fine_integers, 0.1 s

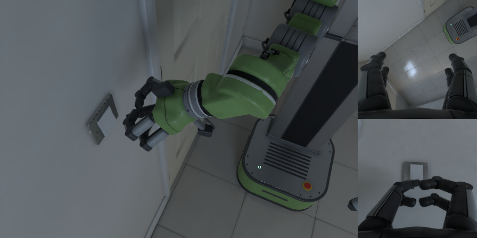R 642 -473 1238, 13 -77 -62, 99 17 0, 0, tips 0 0 147, 18 11 109, -18 11 108, -18 -11 108. L 631 -38 1306, 4 -27 -96, -82 55 -19, 126, tips 18 74 147, 18 -74 147, -18 -74 147, -18 74 147. Camera 883 -266 1716, -48 -22 -85, -41 91 0
64158,-47317,123797,15174,17945,-7316,0,-20,41,14693,1842,1102,10851,-1842,1109,10817,-1842,-1107,10813,63087,-3787,130587,14025,-26863,3942,12610,1842,7401,14657,1842,-7410,14652,-1842,-7410,14652,-1842,7409,14653

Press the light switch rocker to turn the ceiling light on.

64003,-47224,123855,15179,17943,-7310,0,-22,38,14689,1842,1083,10926,-1842,1120,10809,-1842,-1118,10806,63076,-3796,130587,14023,-26866,3967,12610,1842,7401,14657,1842,-7410,14652,-1842,-7410,14652,-1842,7409,14653
